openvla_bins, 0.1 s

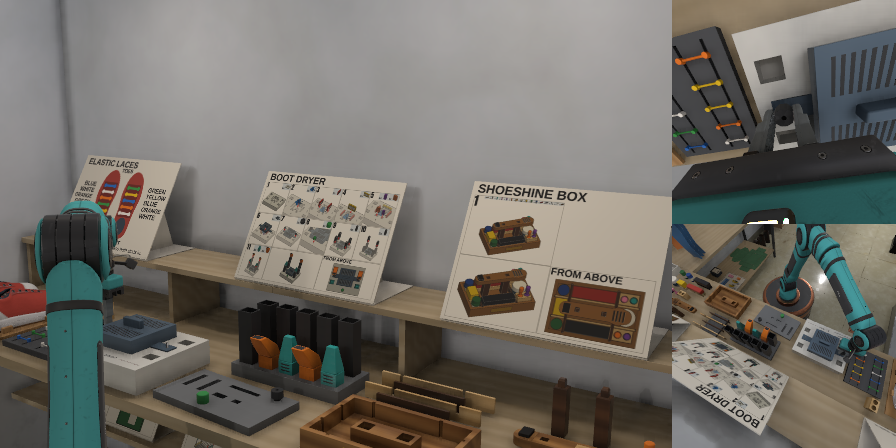R -578 241 1848, 0 98 19, 84 10 -53, 25. Camera 1461, 0 -98 -19

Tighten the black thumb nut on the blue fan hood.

128 128 128 128 160 134 52
